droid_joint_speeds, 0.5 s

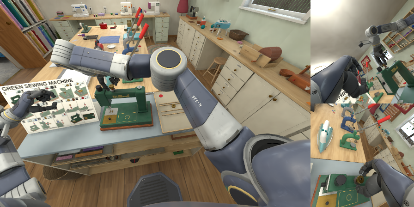R joints -27 104 -102 38 71 -99 95, 566 129 272, 0 0 -100, 82 -58 0, 34, tips 14 22 124, 24 71 125, 6 71 126, -10 40 65, -21 39 59. L joints 63 48 -30 59 126 -93 -76, 515 364 273, 46 -79 -41, -23 34 -91, 12, tips 17 -28 106, 17 -66 108, 6 -43 74, -10 -40 66, -21 -39 59. Torso joints 648. Base. Head -11 50. Camera 110 -13 625, 63 -13 -76, -20 -98 0

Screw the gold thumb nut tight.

[0.32, 0.07, 0.06, 0.49, 0.04, 0.36, -0.38, 0.64, 0.000, 0.000, 0.000, 0.000, 0.000, 0.000, 0.000, 0.000, 0.000, 0.000, 0.000, 0.000, 0.000, 0.000, 0.000, 0.00, 0.00, 0.00, 0.00, 0.00, 0.00, 0.00, 0.88, 0.000, 0.000, 0.000, 0.000, 0.000, 0.000, 0.000, 0.000, 0.000, 0.000, 0.000, 0.000, 0.000, 0.000, 0.000, -0.002, 0.000, 0.000, 0.000, 0.00, 0.00]
